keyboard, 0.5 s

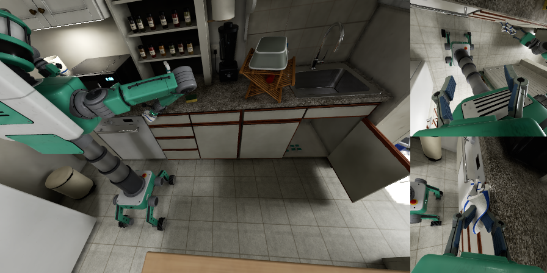R -501 674 876, -65 63 42, 32 -27 91, 9. L -879 369 815, 39 91 -11, 90 -35 26, 92. Base. Camera 1581, -9 75 66, 99 12 0

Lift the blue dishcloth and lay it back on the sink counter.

R> a66 r86 s4 k5 q16 j2 x4 L> d44 f17 w21 k6 q12 l15 x16
